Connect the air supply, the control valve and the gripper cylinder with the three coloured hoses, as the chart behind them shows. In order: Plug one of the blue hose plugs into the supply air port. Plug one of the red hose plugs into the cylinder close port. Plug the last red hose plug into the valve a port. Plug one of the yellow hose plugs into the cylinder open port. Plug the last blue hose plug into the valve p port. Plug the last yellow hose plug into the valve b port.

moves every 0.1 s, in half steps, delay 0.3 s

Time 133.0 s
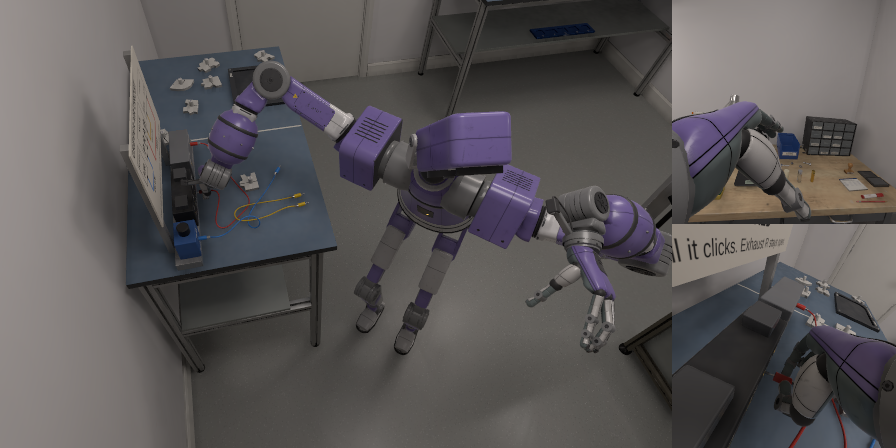C554 R408778474478597494477500597000t516536606i519556608m507546563r490543556e466685493 L603678327446561442459541582096t515512623i521394624m504394625r487393622e680704380

R514500502t503511494i501488492
R514500502t502507497i501492495m500500499
Rt502505497i501493496
R501500502
hold
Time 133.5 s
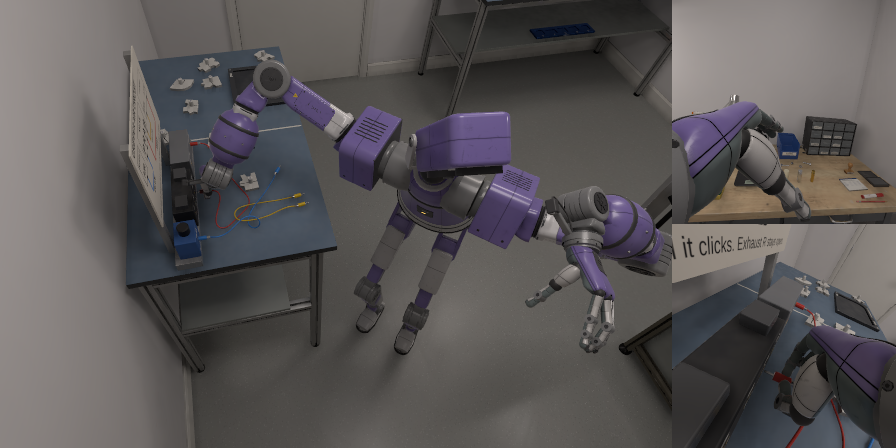C554 R410778474478597494477500597000t517536606i519556608m507546563r490543556e467684493 L603678327446561442459541582096t515512623i521394624m504394625r487393622e680704380

Ri501494496
hold
R500496497500498497500
R499494496501498494500
R494496495
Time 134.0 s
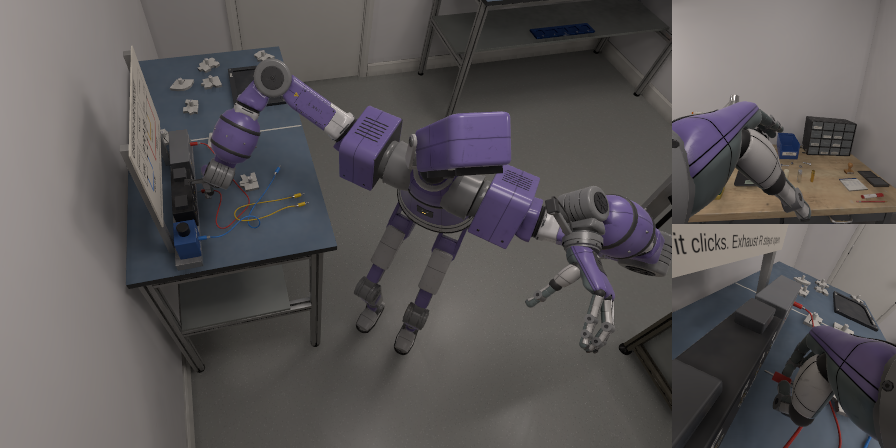C554 R410778475478597494477500597001t518535606i519556608m507546562r490543556e467684493 L603678327446561442459541582096t515512623i521394624m504394625r487393622e680704380

R488500497
R489500498
R490500497e496510505
hold
R497500500
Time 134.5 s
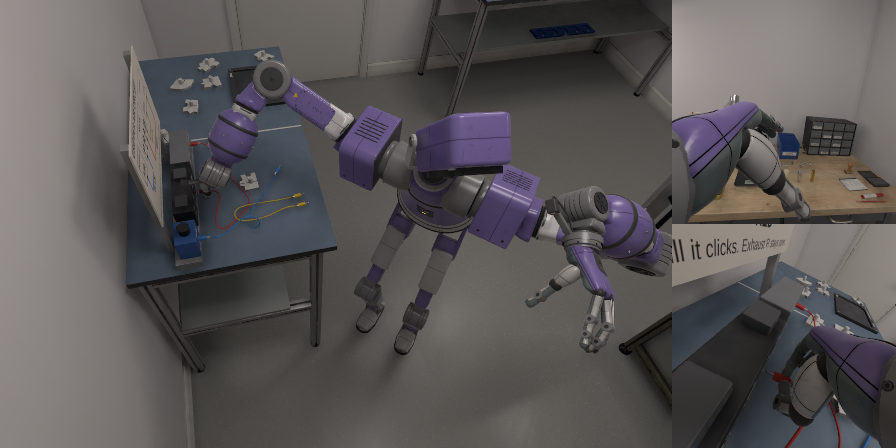C554 R409777474481598495476501597001t518535606i519556608m507546562r490543556e467685493 L603678327446561442459541582096t515512623i521394624m504394625r487393622e680704380

hold
hold
R499502498500502500500t501508497i502492496m500499501
R497502495500506500500t501511495i502489494
R491502494500512500500i502489493m500500501
